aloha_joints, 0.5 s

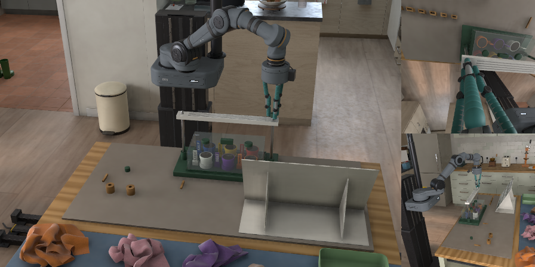R joints -32 -24 44 59 -27 92 -22, 449 467 265, 0 0 -100, 77 -64 0, 21. Torso joints 879. Base. Camera 2205 544 1141, -86 -17 -48, -19 98 -2
[-0.562, -0.419, 0.772, 1.021, -0.475, 1.607, -0.378, 0.16, 0.879, 0.000, 0.000, 0.000]

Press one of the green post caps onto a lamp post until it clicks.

[-0.550, -0.435, 0.780, 1.050, -0.455, 1.560, -0.355, 0.11, 0.879, 0.000, 0.000, 0.000]
